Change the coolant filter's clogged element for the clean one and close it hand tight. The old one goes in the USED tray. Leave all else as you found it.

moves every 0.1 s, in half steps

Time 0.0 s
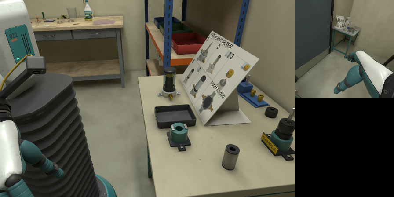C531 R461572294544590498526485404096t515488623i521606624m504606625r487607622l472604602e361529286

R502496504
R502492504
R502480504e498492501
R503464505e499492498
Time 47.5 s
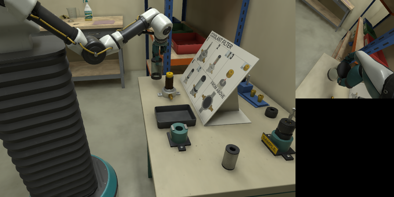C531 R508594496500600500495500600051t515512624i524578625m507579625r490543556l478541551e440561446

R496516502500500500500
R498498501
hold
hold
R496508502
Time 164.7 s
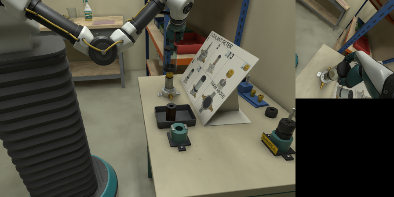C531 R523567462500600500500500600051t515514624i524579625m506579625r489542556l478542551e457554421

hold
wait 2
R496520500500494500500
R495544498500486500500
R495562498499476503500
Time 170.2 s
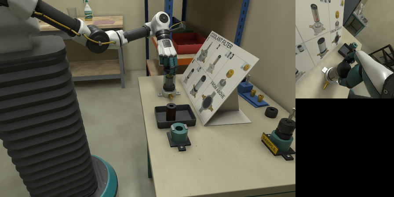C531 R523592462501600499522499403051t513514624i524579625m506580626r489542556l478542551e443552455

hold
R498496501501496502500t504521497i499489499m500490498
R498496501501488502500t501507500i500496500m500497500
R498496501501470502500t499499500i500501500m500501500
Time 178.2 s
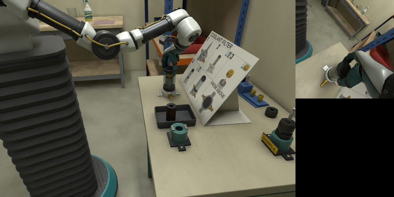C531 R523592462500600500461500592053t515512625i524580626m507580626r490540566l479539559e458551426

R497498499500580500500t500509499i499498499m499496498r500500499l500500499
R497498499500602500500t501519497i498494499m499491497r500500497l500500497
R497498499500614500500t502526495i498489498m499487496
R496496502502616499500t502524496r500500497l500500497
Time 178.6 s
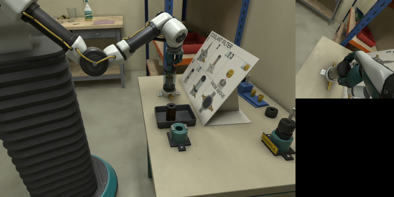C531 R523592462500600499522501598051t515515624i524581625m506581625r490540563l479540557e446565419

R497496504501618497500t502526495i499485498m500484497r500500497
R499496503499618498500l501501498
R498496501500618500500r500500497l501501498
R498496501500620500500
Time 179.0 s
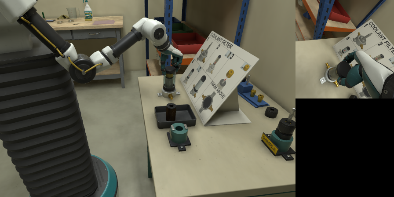C531 R523592462500600500585500553051t515514624i524580625m506580626r491540560l479540554e432573428

R498498501499618498500i498487498r500501497l500500498
R498498501497618499500
R498498501498618501500m500486496l500500498
R498498501498618501500r499501499
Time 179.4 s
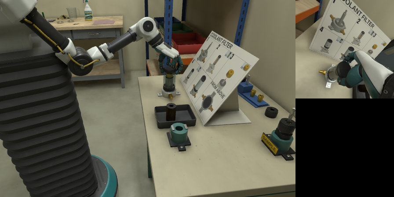C531 R523592462500600501597500478051t516514625i524580625m506579625r491541558l479540552e427570444

R498498501498618501500
R499498503497618499500
R498498501497618499500t501527494r500501499l500501499
R498496501500612500500
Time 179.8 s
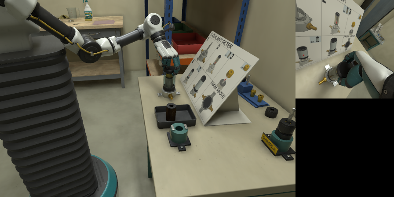C531 R523592462500600500553500415051t514514624i524579625m506579625r490542557l479541551e436560453

R497496499500574500500
R497496499498534501500
hold
hold
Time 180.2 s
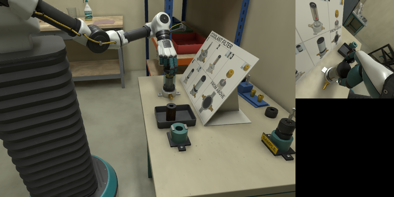C531 R523592462500600499522499402051t514513624i524579625m506579625r490542556l478542551e443552455

Rt504527495r500501500
R497496499500498500500t502514499i499494500m500493499
R498496501500494500500t499500500i499500500m500500501r500499500
R498496501500480500500t499498500i500502500m500502500r500499500
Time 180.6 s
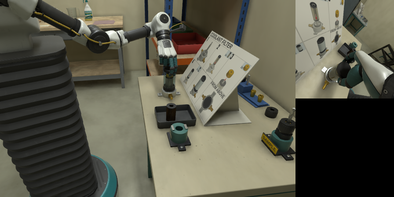C531 R523592462500600500523500403053t514512624i524580626m506580626r490542556l478542551e443552455

R498498501500460500500t499497500i500504500m500504500
R496498502500434500500t500493500i500508500m500508499r500499502l500499501
R496498500500408500500i500506500r500497503l500499503
R494496501500390500500t501497500m500504500r500499506l500498506
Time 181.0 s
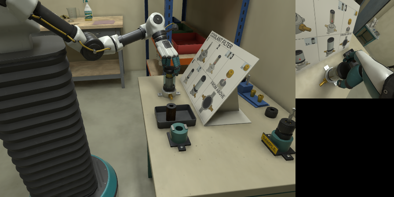C531 R523592462500600500559500419066t514506624i524587625m506587625r490540558l478541552e435561452

R496496500500382500500t501500500
R498496501499384498500t501501500r500500503
R500498500499382498500m500499500r500500502l501500502
R498498501500382500500t500501500r500500502
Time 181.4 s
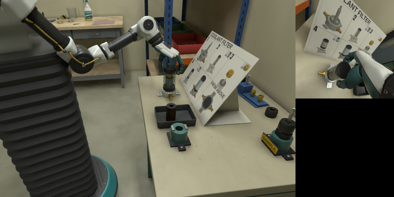C531 R523592462500600500599500484067t515506624i524587625m506588625r490540563l478539557e427571443

R498496501500382500500r500500502l500500502
R496496502502382499500r500500502l500500502
R496498502500382500500
R496498502501380502500
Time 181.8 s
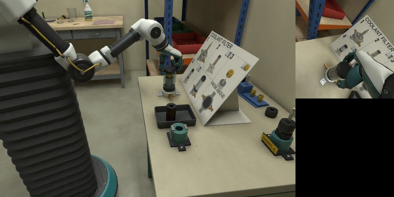C531 R523592462501600499581500559066t515506624i524587625m506587625r490540565l479539559e433573428

R498496501501382502500
R498496501502380504500
R498496501501382502500
R498494501501386502500
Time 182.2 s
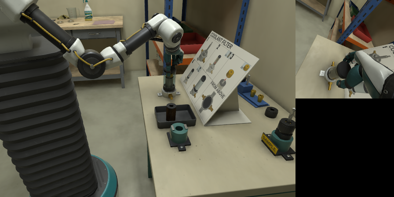C531 R523593462501600499515501599066t515506624i524587625m506587625r490540566l479539560e447564420

R496494500501392502500
R496494500501406502500
R494494501501440502500
hold
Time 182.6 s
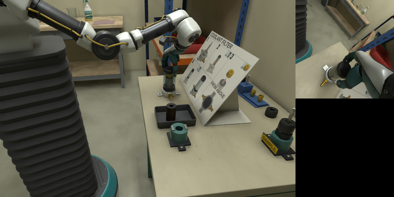C531 R523592462501600500456500590066t515506624i524587625m506587625r490540566l479539560e459549427

hold
R496496500500500500500
hold
Rt500501500i500499500m500499500
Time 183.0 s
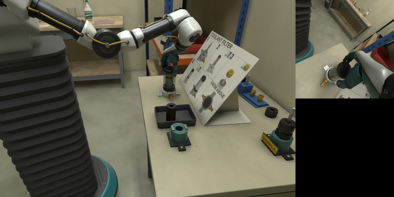C531 R522592462500600500454500589066t515506624i524587625m506587625r490540566l479539560e460549427

R499496503500502500500t500512500i500488500m500488500
R499498503500508500500
R498498501500522500500t500511500i500488500m500488500
R497498499499540498500t500504500i499498500m500498499
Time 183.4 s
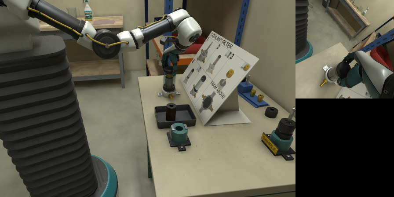C531 R523592462500600500459500591053t515512625i524579626m506579626r490540566l479539560e459550426

R497498499497568499500t501515498i499494499m500494498r500501498l500500498
R499500498498594501500t503525495i498490498m500490496r500500497
R497498499500612500500t503526495i498487498m500488497l501500497
R496498500502618499500t503527495i498485498m499485497r500500497
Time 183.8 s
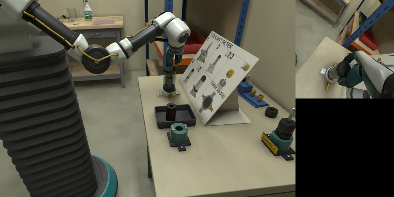C531 R523592462500600499513501599051t515514624i524580625m506580625r491540563l479539557e449563420

R496498502501622497500r500500497l501501498
R496498502499620498500l500500498
R496498502499618498500r499500497l500500498
R498498501500618500500
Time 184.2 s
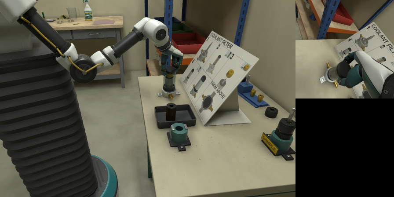C531 R523592462500600500580500560051t515514624i524580625m505579626r490540560l479540555e433573427

R498498501500618500500r500501497l500501498
R498498501498620501500
R497498504497618499500
R497498504497618499500r499501499l500501498
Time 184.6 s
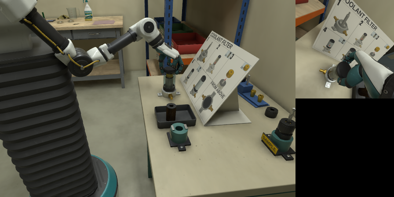C531 R523592462500600501599500486051t515513625i524579625m505579626r490541557l479540553e427571442

R499498503497618499500
R499498503498620501500
R499498503498620501500m501487497r500502499
R499498503498620501500
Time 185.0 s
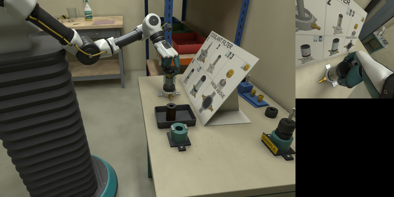C531 R523592462500600501559500419051t514513624i524579625m505579626r490542556l478541551e435561452

R498498501498590501500
R498498501498550501500
hold
hold
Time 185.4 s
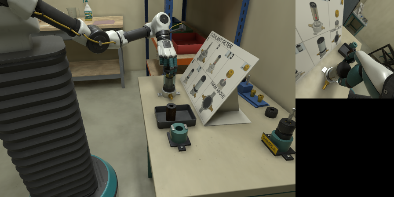C531 R523592462501600500522499402051t513513624i524579625m506579626r490543556l478541551e443552455

Rt505526495i499487498
R498498501500496500500t502513499i499494500m500494499
R498498501500488500500t499500500i500501500m500501500
R499498503500470500500t499498500i500502500m500503500
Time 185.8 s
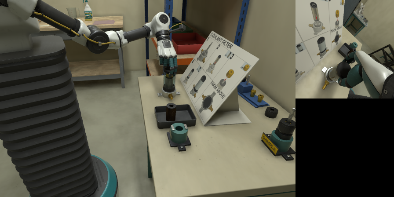C531 R523592462501600500525500403053t513512625i524580626m506579626r490543556l478541551e443553455

R499498503498448501500t500496500i500504500m500504500
R496498502498420501500t501493500i500508500m500508500r500498502l500499501
R496496500500398500500t502494500i500506500r500497504l500499503
R496496500500386500500t502498500m500504500r500498507l501497504
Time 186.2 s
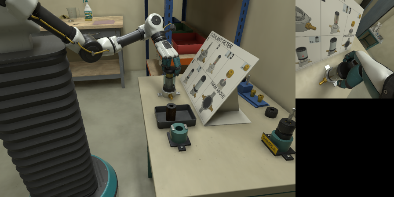C531 R523593462500600500566500425067t514506625i524587626m506587626r490541558l478540552e433563451

R496496500500382500500l501499505
R497496499500382500500m500499500r500500504
R498498501499382498500l500500502
R498496501499382498500r500500502l500500502
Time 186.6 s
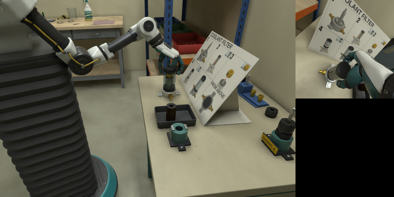C531 R523592462500600500600500494067t515506625i524587626m506588626r490540564l479539557e427572441

R498498501500382500500r500500502
R498496501501380502500l501500502
R498496501501380502500
R496496502501382502500l500500501
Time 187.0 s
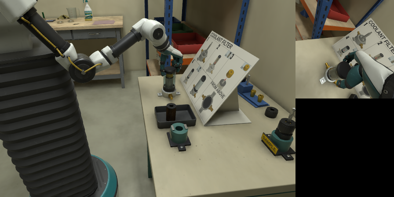C531 R523593462501600499575500567067t515506625i524587626m506587626r490540566l479539559e435572426

R496496502501382502500
R496496502502382504500
R498494501502384504500
R497494499501388502500
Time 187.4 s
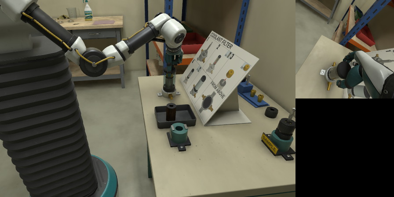C531 R523593462501600499505501600067t515506625i524587626m506587626r490540566l478539560e449562421

R497494499501396502500
R496494500501422502500
R496494502501460502500
hold
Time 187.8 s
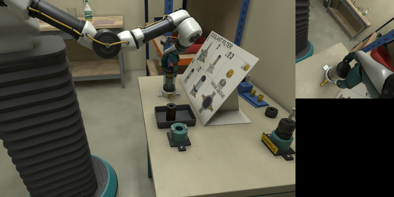C531 R523593462500600500454500589067t515506625i524587626m506587626r490540566l478539560e460549427

hold
R496496500
Rt500507500i500494500m500493500
R496496502500506500500t500511500i500489500m500488500
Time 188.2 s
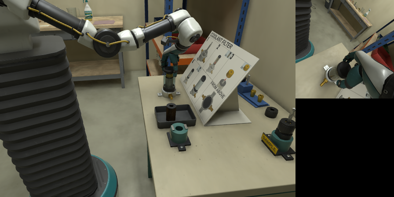C531 R523593462500600500454500589064t515507625i524586626m506586626r490540566l478539560e460549427

R496496502500514500500t500511500i500489500m500488500
R497496499500532500500t500501500i500494500m500499499
R497496499499552498500t501510499i499498499m500496498r500500499l501500499
R497498499499582498500t502520497i498493499m500491497r500500497l501500497
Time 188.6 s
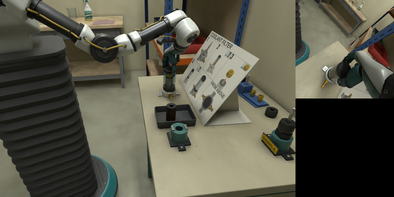C531 R523592462500600500472500596053t514512625i524580626m506580625r490540566l479539559e456554424

R497496499500604500500t503527495i498489498m500487497
R496496502500616500500t502525496r500500497l501500497
R496496502500618500500t502526495i499485498m500484496r500500497l501500497
R496496502499618498500
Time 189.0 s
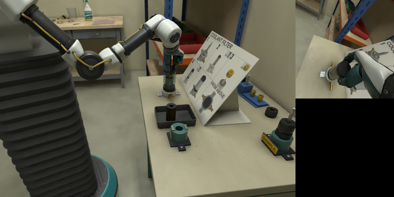C531 R523593462500600499542501591051t515514624i524580625m506580625r490540562l479539555e442568420

R496496502499620498500r500500497l500500498
R496496502499620498500
R498496501499620498500t503526494i498486498r500501497l500501498
R498496501499618498500
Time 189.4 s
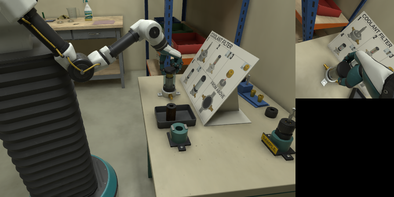C531 R523593462500600500594500534051t515514624i525580625m506579625r490540559l479539553e429573433

R498496501498620501500
R497496504498618501500r499501498l500501499
R497496504498618501500
R497496504497618499500
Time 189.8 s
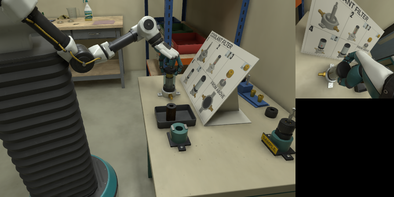C531 R523593462500600501590500457051t515513624i525579625m506579625r490541557l479541552e428568447

R499496503498620501500t503527495i498487498m500486497r500502499l500501499
R499496503498620501500
R498496501500608500500
R498496501498572501500
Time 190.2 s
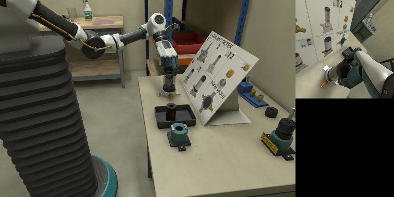C531 R523593462501600500535500406051t514513624i524579625m506579625r490543556l478542551e440556454

hold
hold
Rt506527494
Rt506526495i498488498
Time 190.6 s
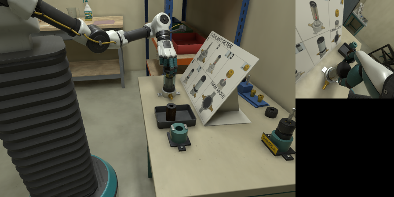C531 R523593462500600499522499402051t514513624i524579625m506579625r490543556l478542551e443552455

R498496501500498500500t502513499i499494500m500494499
R498496501500492500500t499500500i500501500m500501500
R498496501500478500500t499498500i500502500m500503500
R498496501500460500500t499496500i500504500m500505500
